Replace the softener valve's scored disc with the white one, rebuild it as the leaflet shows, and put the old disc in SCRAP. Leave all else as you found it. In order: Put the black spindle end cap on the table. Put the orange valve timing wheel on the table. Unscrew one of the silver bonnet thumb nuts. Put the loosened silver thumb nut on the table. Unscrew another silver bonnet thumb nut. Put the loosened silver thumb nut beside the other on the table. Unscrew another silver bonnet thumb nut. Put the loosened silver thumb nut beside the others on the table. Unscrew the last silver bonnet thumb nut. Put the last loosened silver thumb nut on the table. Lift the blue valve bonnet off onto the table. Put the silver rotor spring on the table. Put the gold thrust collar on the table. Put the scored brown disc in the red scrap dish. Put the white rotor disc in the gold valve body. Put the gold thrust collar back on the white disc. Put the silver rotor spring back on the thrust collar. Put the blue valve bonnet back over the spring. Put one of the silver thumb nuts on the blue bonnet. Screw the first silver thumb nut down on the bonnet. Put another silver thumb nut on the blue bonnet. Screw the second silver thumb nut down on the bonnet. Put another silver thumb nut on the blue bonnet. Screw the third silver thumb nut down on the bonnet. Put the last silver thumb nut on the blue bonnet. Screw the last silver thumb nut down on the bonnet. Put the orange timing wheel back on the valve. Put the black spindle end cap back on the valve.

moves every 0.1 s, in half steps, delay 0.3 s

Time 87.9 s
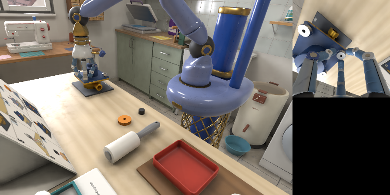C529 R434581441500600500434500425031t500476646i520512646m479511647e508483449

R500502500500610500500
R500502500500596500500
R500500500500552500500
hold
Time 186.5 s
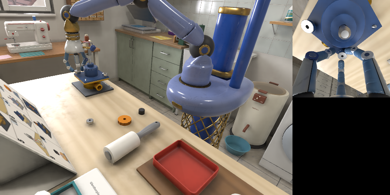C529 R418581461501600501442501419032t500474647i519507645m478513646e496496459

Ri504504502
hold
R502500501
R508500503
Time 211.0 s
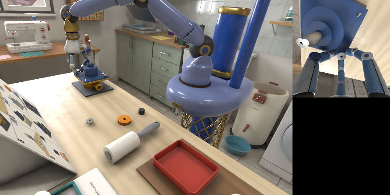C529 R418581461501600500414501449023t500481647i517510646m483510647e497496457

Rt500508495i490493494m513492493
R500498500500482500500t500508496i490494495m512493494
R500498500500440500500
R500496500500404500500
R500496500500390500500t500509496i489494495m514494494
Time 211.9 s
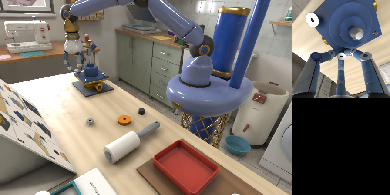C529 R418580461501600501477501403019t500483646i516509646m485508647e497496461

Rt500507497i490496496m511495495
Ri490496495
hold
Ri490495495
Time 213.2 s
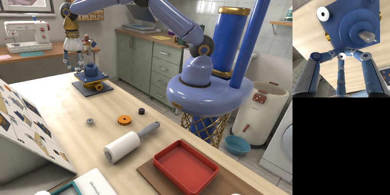C529 R419577461500600501479501402019t500483646i516509646m484509647e498494461

R503440495
R512438484
R523448467500502500500
R537472450500508500500
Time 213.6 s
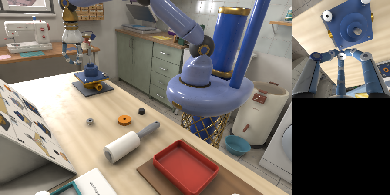C529 R419566461500600501479501402019t500483646i516509646m484509647e499492461

R544494438500514500500
R547502433498514499500i489495495m513495494
R547502433498514499500t500509496i487494494m514494493
R548502436500514500500t500510495i486494493m516493492
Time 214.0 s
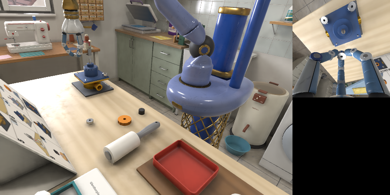C529 R424558453500600501476501403019t500483646i516509646m484509647e506484456

R549504434501514498500i485493492
R548506436499514497500m516492491
R548510436498516499500t500508496i486494493m515493492
R548514436500514500500t500510495i485493492m516492491
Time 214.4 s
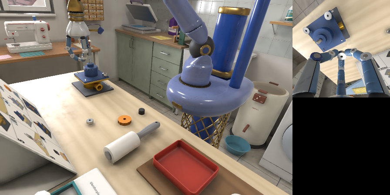C529 R436559436500600501464501407019t500484646i516509646m485509647e514477451

R545518436500514500500
R544526438498514499500t500506497i489495495m513495494
R542534441498514499500t500507497i488495494m513494494
R541542443500514500500
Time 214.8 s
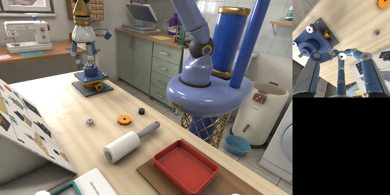C529 R445562424500600501455501411019t500484646i516509646m485509647e520474446

R539546446500514500500i487495494m514494493
R539546446498514499500t500509496i486494493m516493492
R538548448498514499500t500510495i485493492m517492491
R537548450500514500500
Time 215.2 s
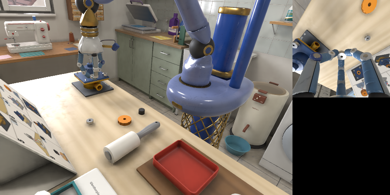C529 R454571410500600501445501417019t500484646i516510646m484509647e522473440

R533550455500512500500
R526554467500510500500
R515554481
R507550493498502499500
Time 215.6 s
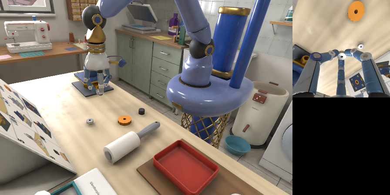C529 R461580400500600501437501422018t500484645i516510646m485509647e521475434

R504542498
R502534501
R502526501t500506498i488496495m513495494
R502518501t500505498i489496495
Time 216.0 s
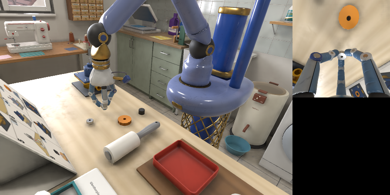C529 R464592397501600501434501425018t500484645i516510646m485509647e518479431

R500508500
hold
hold
hold
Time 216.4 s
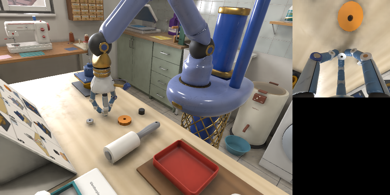C529 R465597397501600500434501425019t500484646i516510646m484509647e516481430

R500500500
R500502500
R500504500
hold
R499502502
R499502502
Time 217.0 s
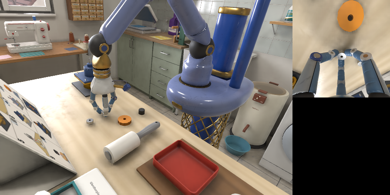C529 R465598397501600500434501424019t500484646i516510646m484509647e516481430

R500502500
R500502500
R500504500
R500504500
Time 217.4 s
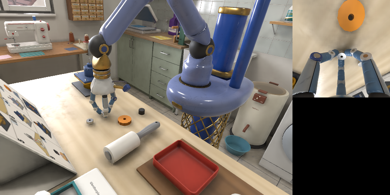C529 R464598397501600500434501425019t500484646i516510646m484509647e516481430

hold
R500504500
hold
R500498500t500507497i487495494m515495493
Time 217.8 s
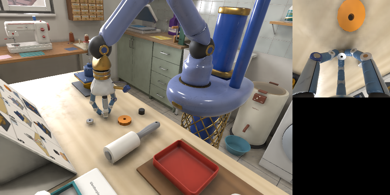C529 R464599397501600500434501425019t500484646i516510646m484509647e515482429

Rt500508497
Ri486495493
R500500500
hold
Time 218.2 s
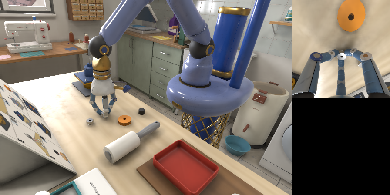C529 R464598397501600500434501424019t500484646i516510646m485509647e516482429

hold
Rt500505497i490496495m512496494
Rt500502499i496499498m504498498
Rt500499500i501500500m499500500
Rt500499500i501501500m499501500
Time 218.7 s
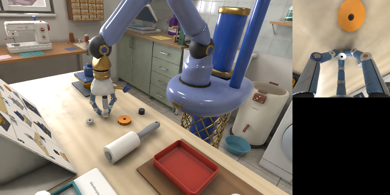C529 R464598397501600500434501424019t500484646i516510646m485509647e515482429

Rt500498500i501501500m499501500
Rt500498500i502501500m498501500
Rt500494500i505503500m495503500
Rt500493500i506503500m495503500
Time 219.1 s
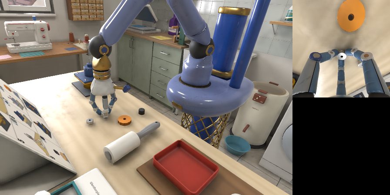C529 R464598397501600500434501424023t500482646i518511646m483510647e515482429

Ri503502500
Ri501500500
hold
hold
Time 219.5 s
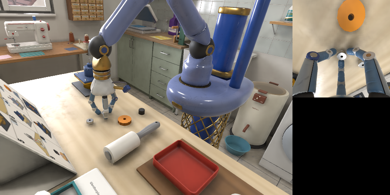C529 R464599397501600500434501424036t500475646i523513646m478513647e515482429

R500496500
R502490501
R502480501
R500470500
R500460500
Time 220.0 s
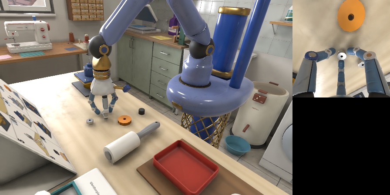C529 R465598397501600500434501424036t500475646i522513646m477513647e516481430

R501452503
R496442510500498500500
R492436521500496500500
R485436538500494500500
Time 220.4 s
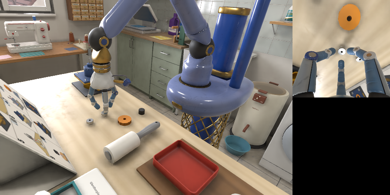C529 R465590397501600500434500424036t500474646i522513646m477513647e519478432

R479442555500492500500
R477450566500492500500
R474456571503492499500
R476458575503492499500
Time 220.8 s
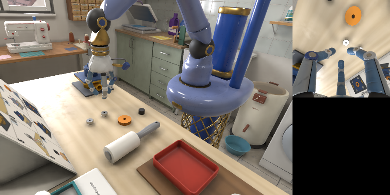C529 R462576405500600500438500422036t500474646i522513646m477513647e524473438

R476458575500492500500
R477460578500492500500
R474462578501490498500
R474468578501490498500
